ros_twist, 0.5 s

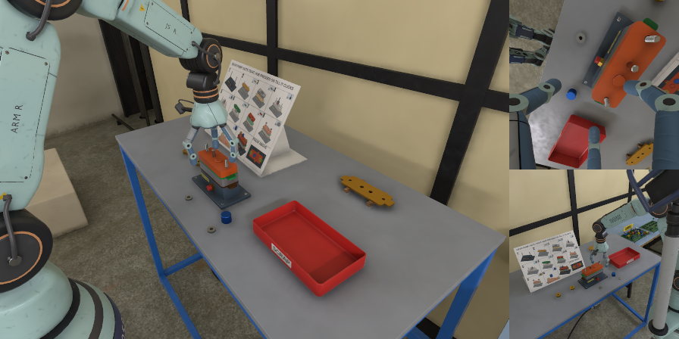R 415 220 154, 1 -2 -100, 100 9 1, 92, tips 0 -57 147, 46 26 147, -45 26 147. Base. Camera 185 -496 568, 37 76 -53, 89 -46 -4

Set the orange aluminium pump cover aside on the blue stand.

twist: {linear: {x: 0.062, y: 0.099, z: -0.063}, angular: {x: 0.02, y: 0.02, z: 0.07}}
gripper: {position: 0.088}
thumb: {thumb_x: 0.000, thumb_y: 0.012, thumb_z: 0.000}
index: {index_x: 0.005, index_y: 0.003, index_z: 0.001}
middle: {middle_x: -0.006, middle_y: 0.003, middle_z: 0.001}
cmd_vel: {linear: {x: 0.000, y: 0.000}, angular: {z: 0.000}}
